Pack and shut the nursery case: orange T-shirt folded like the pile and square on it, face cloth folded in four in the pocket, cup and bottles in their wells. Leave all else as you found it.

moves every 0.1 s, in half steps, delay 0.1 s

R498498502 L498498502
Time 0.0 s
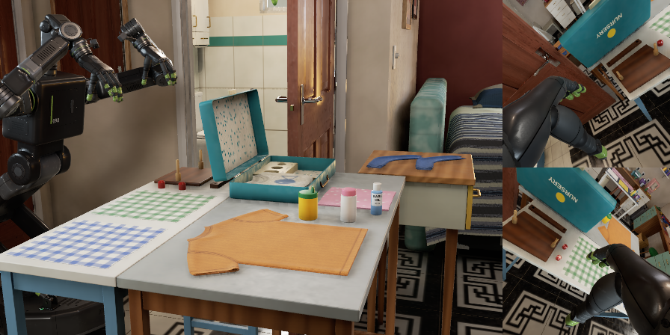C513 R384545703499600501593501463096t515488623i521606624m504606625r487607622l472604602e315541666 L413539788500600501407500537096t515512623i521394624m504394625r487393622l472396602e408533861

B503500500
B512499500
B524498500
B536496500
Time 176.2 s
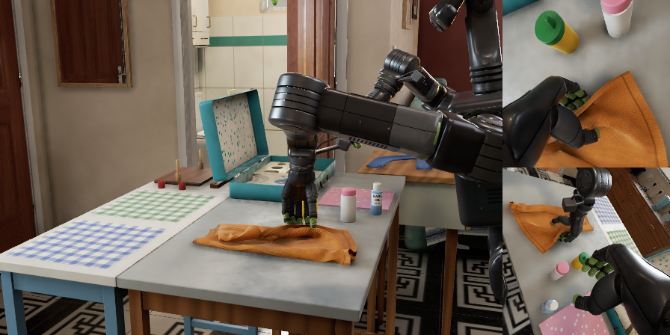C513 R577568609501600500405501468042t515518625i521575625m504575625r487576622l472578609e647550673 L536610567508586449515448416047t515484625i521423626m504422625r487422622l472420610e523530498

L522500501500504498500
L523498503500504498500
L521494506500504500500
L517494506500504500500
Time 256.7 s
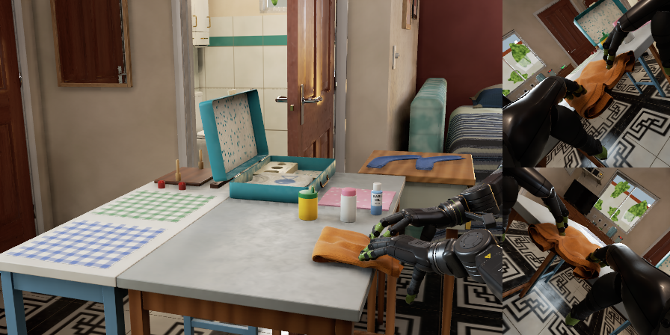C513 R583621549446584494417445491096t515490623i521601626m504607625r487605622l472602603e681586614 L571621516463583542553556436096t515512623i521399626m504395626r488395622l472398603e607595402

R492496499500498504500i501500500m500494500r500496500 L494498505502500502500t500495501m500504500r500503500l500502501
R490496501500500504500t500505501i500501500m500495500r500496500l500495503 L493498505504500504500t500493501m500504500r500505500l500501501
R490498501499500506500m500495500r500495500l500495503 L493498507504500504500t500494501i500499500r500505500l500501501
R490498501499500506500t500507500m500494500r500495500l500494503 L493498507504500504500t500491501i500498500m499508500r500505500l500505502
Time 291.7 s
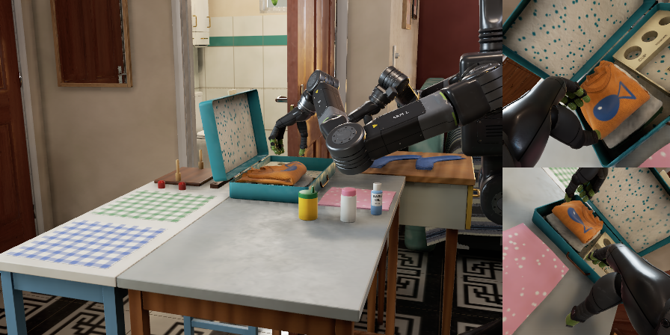C513 R584583677501600500401501512096t515488623i521604625m504607626r488606622l472605602e646561739 L531582658499600500585501448052t515487625i521420626m504419625r488419622l472417610e560565573

R499528476500508500500
R501532476500508500500
R501536474500508500500
R499540474500508500500e484524482
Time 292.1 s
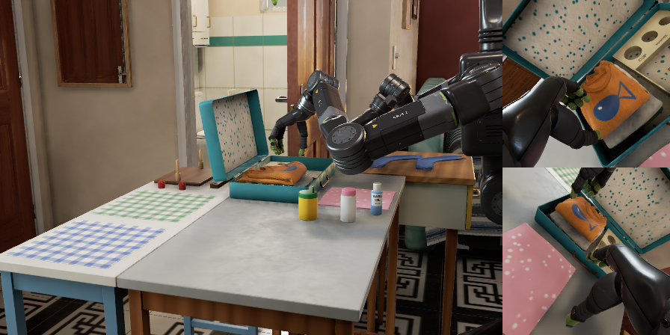C513 R584590673501600499401501517096t515488623i521604625m504607626r488606622l472605602e643566735 L531582658499600500585501448052t515487625i521420626m504419625r488419622l472417610e560565573

R497542476500510500500
R498542480500510500500
R502544482500508500500
R502544482502506502500
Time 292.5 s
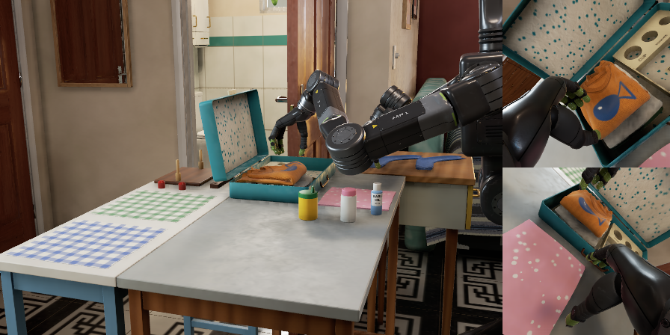C513 R583599669501600499403502524096t515488623i521604625m504607626r488606622l472605602e641572731 L531582658499600500585501448052t515487625i521420626m504419625r488419622l472417610e560565573

R504544481502508502500
R504544483500508500500
R503540488500506500500
R501536492500504500500
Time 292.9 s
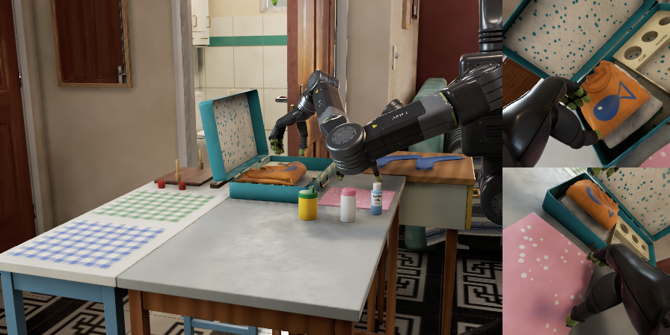C513 R584608665501600500404501529096t515488623i521604625m504607626r488606622l472605602e642577728 L531582658499600500585501448052t515487625i521420626m504419625r488419622l472417610e560565573

R501528494500504502500
R504516496
hold
R502498498
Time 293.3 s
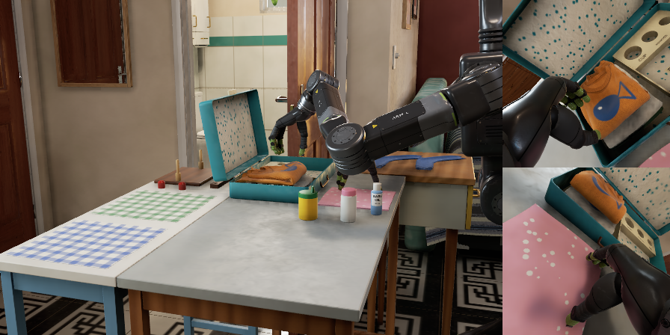C513 R584613665500600500405500531096t515488623i521604625m504607626r488606622l472605602e643580727 L531582658499600500585501448052t515487625i521420626m504419625r488419622l472417610e560565573

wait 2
R502500498
R502502498
R502506498
R500506500
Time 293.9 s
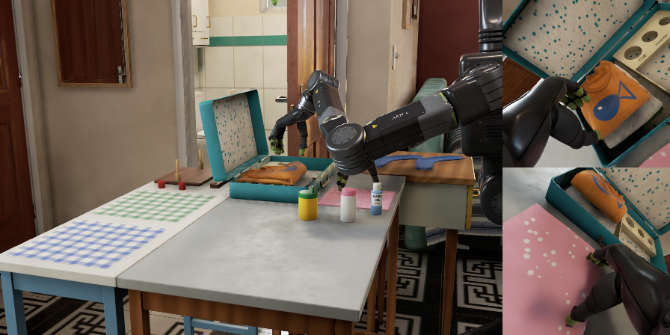C513 R584614664500600500405500531096t515488623i521604625m503607626r488606622l472605602e644580727 L531582658499600500585501448052t515487625i521420626m504419625r488419622l472417610e560565573

R500506500
Rm501500500
hold
R502502500t501500500i499502499
R504500502i499503499m501500500
